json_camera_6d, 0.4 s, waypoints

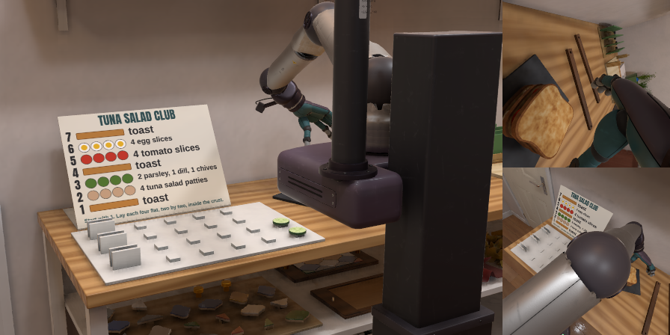R 205 -67 1809, 40 91 -9, 63 -20 75, 96, tips 16 -26 115, 21 119 116, 4 120 117, -13 121 112, -28 116 93. Base. Camera 529, -1 -97 -24
{"arm": {"position": [0.205, -0.067, 1.809], "rotation": [-0.667, 0.360, 0.653, 0.628, -0.200, 0.752], "gripper": 0.096, "thumb": [0.016, -0.026, 0.115], "index": [0.021, 0.119, 0.116], "middle": [0.004, 0.120, 0.117], "ring": [-0.013, 0.121, 0.112], "little": [-0.028, 0.116, 0.093]}, "base": [0.000, 0.000, 0.000]}

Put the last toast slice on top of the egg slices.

{"arm": {"position": [0.204, -0.103, 1.800], "rotation": [-0.666, 0.362, 0.652, 0.629, -0.198, 0.752], "gripper": 0.096, "thumb": [0.016, -0.026, 0.115], "index": [0.021, 0.120, 0.115], "middle": [0.004, 0.120, 0.117], "ring": [-0.013, 0.121, 0.112], "little": [-0.029, 0.118, 0.091]}, "base": [0.000, 0.000, 0.000]}
